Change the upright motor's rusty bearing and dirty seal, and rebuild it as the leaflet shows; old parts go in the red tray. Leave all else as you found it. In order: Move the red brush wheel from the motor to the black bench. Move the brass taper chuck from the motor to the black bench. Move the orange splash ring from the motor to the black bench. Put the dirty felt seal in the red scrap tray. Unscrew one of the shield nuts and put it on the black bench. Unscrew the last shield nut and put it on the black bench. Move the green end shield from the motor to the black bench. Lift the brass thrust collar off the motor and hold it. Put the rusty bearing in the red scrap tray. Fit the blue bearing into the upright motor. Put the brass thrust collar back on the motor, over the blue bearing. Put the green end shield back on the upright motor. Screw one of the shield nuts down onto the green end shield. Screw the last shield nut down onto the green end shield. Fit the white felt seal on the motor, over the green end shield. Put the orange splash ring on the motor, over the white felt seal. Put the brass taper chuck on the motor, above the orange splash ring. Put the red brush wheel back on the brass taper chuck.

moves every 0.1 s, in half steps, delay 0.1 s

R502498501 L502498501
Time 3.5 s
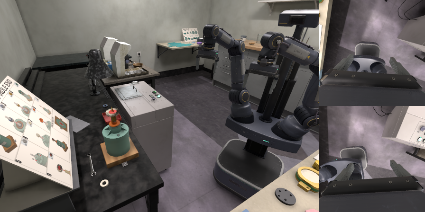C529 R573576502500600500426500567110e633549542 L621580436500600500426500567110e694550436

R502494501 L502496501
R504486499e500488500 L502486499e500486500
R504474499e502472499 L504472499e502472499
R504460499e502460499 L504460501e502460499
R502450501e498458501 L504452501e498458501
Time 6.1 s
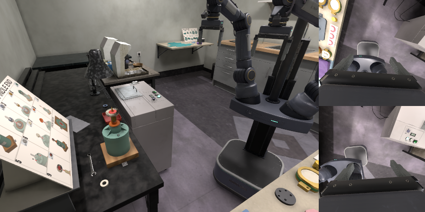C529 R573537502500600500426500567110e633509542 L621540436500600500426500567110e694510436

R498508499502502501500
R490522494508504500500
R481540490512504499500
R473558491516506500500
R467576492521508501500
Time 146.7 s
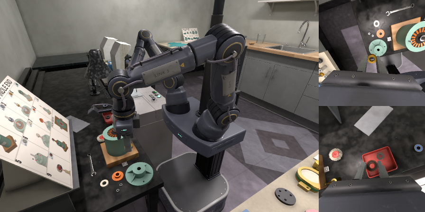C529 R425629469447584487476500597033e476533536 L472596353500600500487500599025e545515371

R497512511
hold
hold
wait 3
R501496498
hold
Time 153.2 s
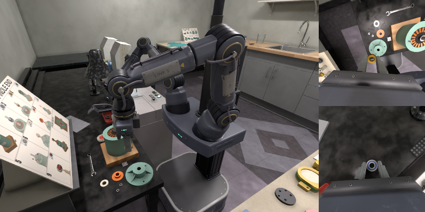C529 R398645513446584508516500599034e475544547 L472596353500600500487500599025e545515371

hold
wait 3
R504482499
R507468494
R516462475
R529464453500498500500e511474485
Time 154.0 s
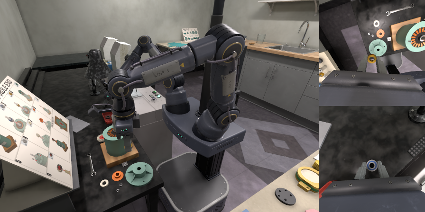C529 R399641512446584508516500599034e476542546 L472596353500600500487500599025e545515371

R544460433501494502500e511470480
R553456418501492502500e512466474
R557452411501490504500e508464469
R557452411501490504500
R557450411500490506500
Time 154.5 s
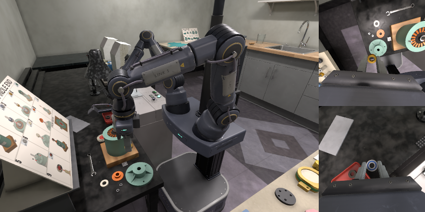C529 R411630492444583506510500600034e479533540 L472596353500600500487500599025e545515371

R555452411500492506500
R554450414500490506500
R553448412500490506500e500482467
R551450412501490504500e492488471
R551450410501488504500e488490468
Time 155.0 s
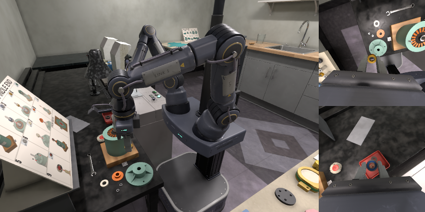C529 R426617469439579500501500600034e481525530 L472596353500600500487500599025e545515371

R549448409501486502500e485490465
R549448409499486498500e478494464
R548448407499486496500e471500462
R546448407498486494500e466506457
R542450406500484494500e461510452
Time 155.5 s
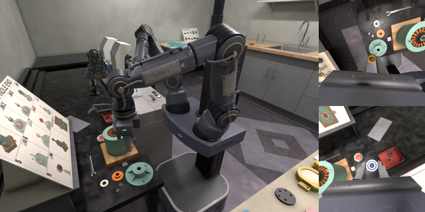C529 R439603445440580493489500599034e477523521 L472596353500600500487500599025e545515371

R541450404500484494500e458512441
R536452402500486494500e458514433
R530452401500486494500e459516424
R523454397501488496500e464518416
R514458397499488498500e470518411
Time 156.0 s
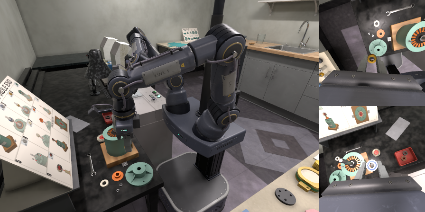C529 R448591419446583487476500597034e467526505 L472596353500600500487500599025e545515371

R504470406500490500500e476520415
R495480417500494500500e480522425
R489494441
R489502466498498501500
R494504485
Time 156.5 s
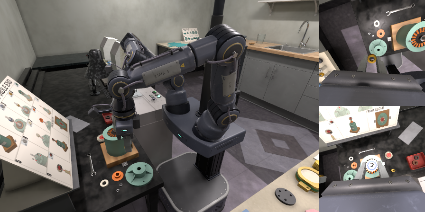C529 R448586398448584484471500596034e461531484 L472596353500600500487500599025e545515371

R497502497
hold
hold
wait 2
R503498503
hold
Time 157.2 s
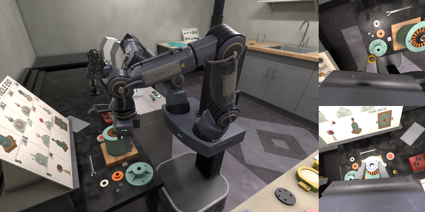C529 R447586396448584483470500595034e460532483 L472596353500600500487500599025e545515371

R501498504
hold
hold
hold
R502508501
R504516501
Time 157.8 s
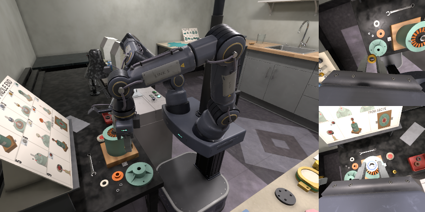C529 R447586397448584483470500595034e461532483 L472596353500600500487500599025e545515371

R504518501
R502516501
R502520501
R501528502
R501540502e485518491
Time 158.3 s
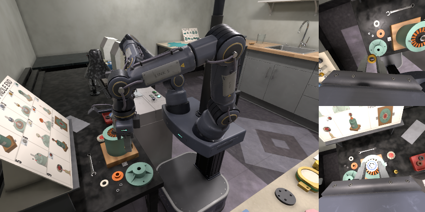C529 R447592397448584483470500595034e460533482 L472596353500600500487500599025e545515371

R502550501e482522488
R501556502e484522488
R502552501e486520487
R501540502
R501530502
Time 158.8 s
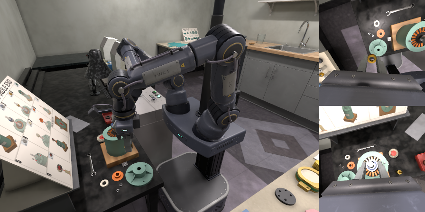C529 R447605397448584483470500595034e456538480 L472596353500600500487500599025e545515371

R502522501
R502516501
hold
R501502502
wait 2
R501502502500500500514
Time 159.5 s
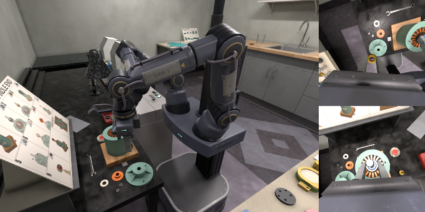C529 R447610397448584483470500595034e455540478 L472596353500600500487500599025e545515371

hold
hold
hold
hold
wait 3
R502478501
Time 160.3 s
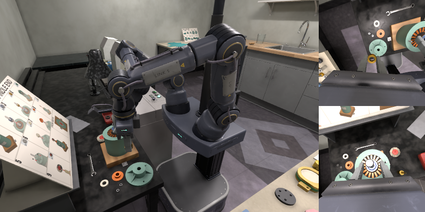C529 R447610397448584483470500595048e455540478 L472596353500600500487500599025e545515371

R502456501 L502500501
R502436501e513482511
R502426501e514480513
R503424503e518478512
R504426509502500499500e519476516
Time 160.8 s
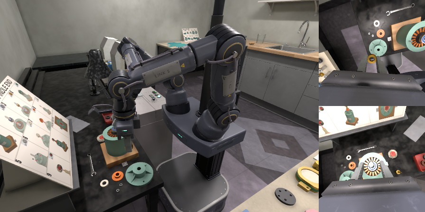C529 R447598397448584483470500595048e458536481 L472597353500600500487500599025e545515371

R511442528501498498500
R518460551501496496500 L501496504
R516488578501494496500 L493492520
R513506596502494493500e521482598 L482486540
R510520603504494493500e527488603 L468482566
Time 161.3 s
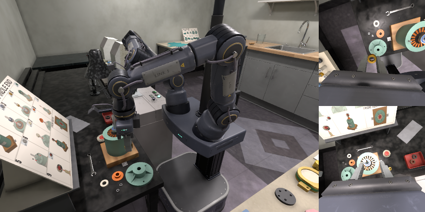C529 R450586407451585482467500594048e463528494 L471596354500600500487500599025e545515371

R507526606504492491500e538488608 L458476583
R506528604504492491500e550490603 L456474592
R508530603504492491500e557494601 L454474595501500502500
R510530601504492493500e546514598 L454476595
R507528599504494493500e532534597 L456476592
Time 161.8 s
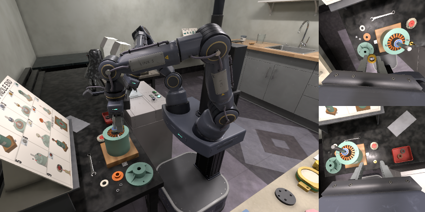C529 R452592434458589482460500592048e474525522 L460590375500600500487500599025e537515378

R508528601504494491500e522554602 L458482585
R510526603504494491500e520568602 L463488574
R514522592505494495500e520572592 L474498552
R514516579503496497500e524566574 L486506533
R513510557 L495506514
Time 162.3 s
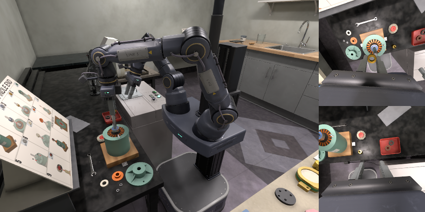C529 R454599460465592482454500589048e481540548 L449587396500600500487500599025e527518386

R510506539501500498500
R507502519
hold
hold
hold
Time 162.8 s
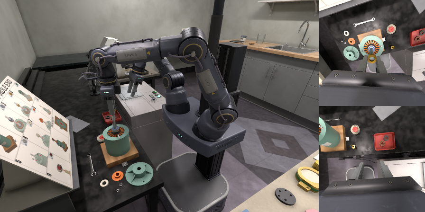C529 R456601469467593482453500588048e485548557 L448588398500600500487500599025e526518387

hold
hold
R501498498 L503498497
hold
R503500497
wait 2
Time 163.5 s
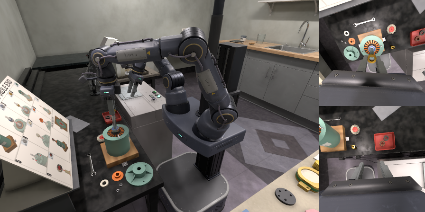C529 R456601469467593482453500588048e485548557 L449588397500600500487500599025e526518387

L504508499
L504518499
L504522499
L504520499
L501526498
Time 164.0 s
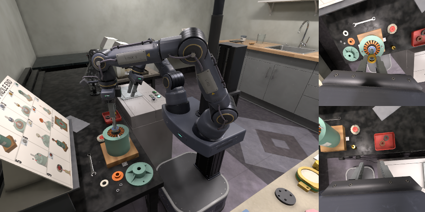C529 R456601469467593482453500588048e485548556 L449591397500600500487500599025e525519386

L502538499
R502498499 L502550499
L504554499
L504548499
L504538499
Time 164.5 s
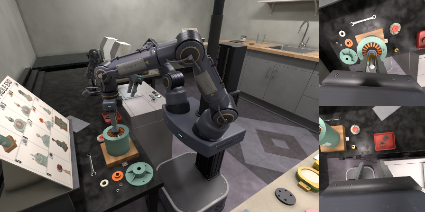C529 R456601469467593482453500588048e485548556 L449603397500600500487500599025e523520386

L502526499
L502518499
L502510499
hold
hold
L504502499500500500516
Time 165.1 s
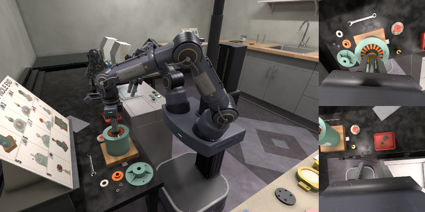C529 R456601469467593482453500588048e485548556 L449609397500600500487500599025e521522386

hold
hold
hold
hold
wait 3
L502478499
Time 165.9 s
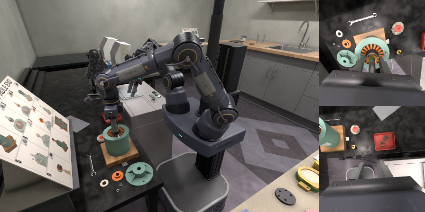C529 R456601469467593482453500588048e485548556 L449609397500600500487500599041e521522386

L502456499
L502436499
L504426499500500500525
L510426499500498500500
L522438496500496500500
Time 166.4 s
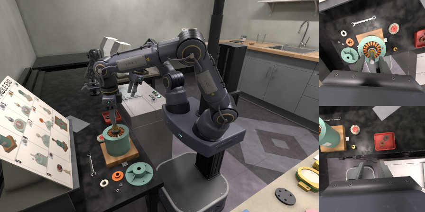C529 R456601469467593482453500588048e485548557 L449595397500600500487500599041e524520386

L540466486500494500500
L553500472500490500500
L557534456500488500500
L558556446500484500500
L552568439500482500500
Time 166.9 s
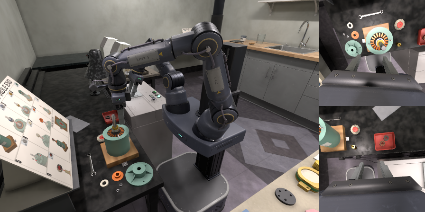C529 R456601469467593482453500588048e485548556 L460594391500600500478500598066e535515383

L548574438500482500500
L540574440500482500500
L538578438500482500500
L536580439500482500500
L533580444500482500500
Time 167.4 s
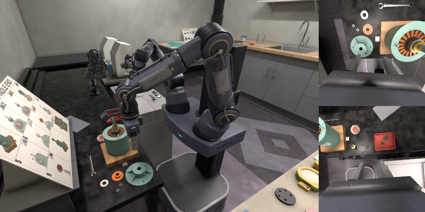C529 R456601469467593482453500588048e485548557 L471615374500600500462500593066e539515377

L527572454500486500500
L521566461500490500500
L514548476498494501500
L509534487
L503514497
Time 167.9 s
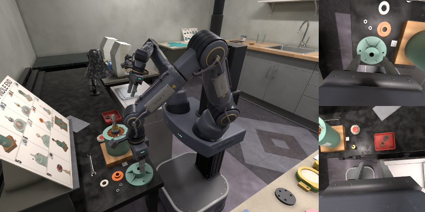C529 R456601469467593482453500588048e485548557 L477632365500600500453500588066e534519372

hold
hold
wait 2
L500514500
L500528500500502500500
L502532499
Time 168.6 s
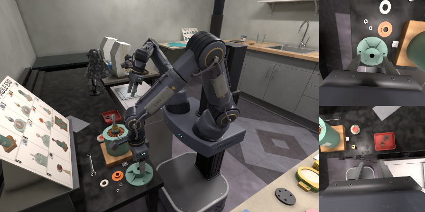C529 R456601469467593482453500588048e485548556 L477634364500600500453500588066e532520372

L502528499
L502524499
L502518499
L502508499
L502502499
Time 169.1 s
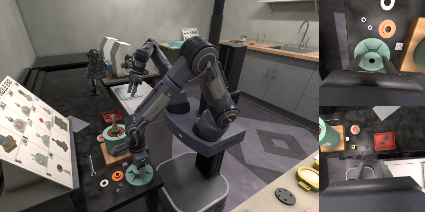C529 R456601469467593482453500588048e485548556 L477641364500600500454501589066e527523371

hold
L502498499500500500460
L502498499500500500460
L502498499501500502460
hold
L502500501500500500460
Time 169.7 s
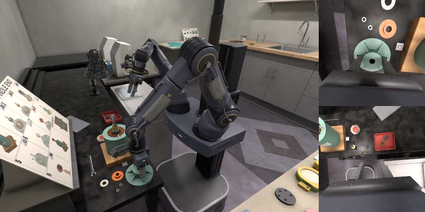C529 R456601469467593482453500588048e485548556 L477642364500600500454500589054e527523371

L502500499500500500490
L502500499500500500490
L502500499500500500490
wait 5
L501478502
L501456502
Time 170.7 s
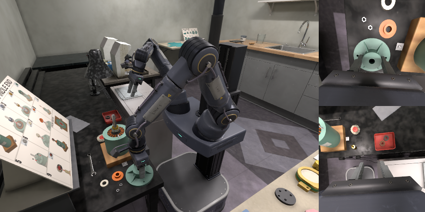C529 R456601469467593482453500588048e485548556 L477642364500600500454500589054e528523371

L495426505
L491404513
L486392518
L483392521
L478392526
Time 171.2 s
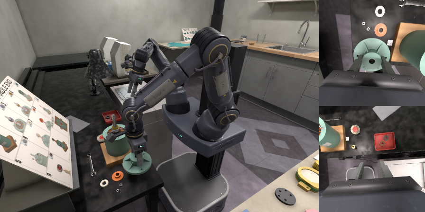C529 R456601469467593482453500588048e485548557 L475623367500600500454500589054e537517374

L475394531
L472396534
L469402539
L463404547
L460414552
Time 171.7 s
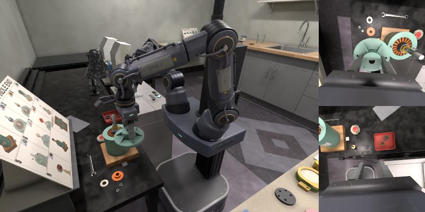C529 R456601469467593482453500588048e485548556 L467595375500600500454500589054e542513379

L450428561
L443446569
L445474566
L453498558
L467514542
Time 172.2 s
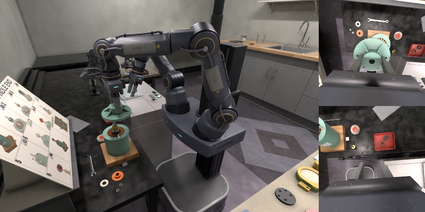C529 R456601469467593482453500588048e485548556 L452580393500600500454500589054e529516388

L484516525
L496510507
hold
hold
hold
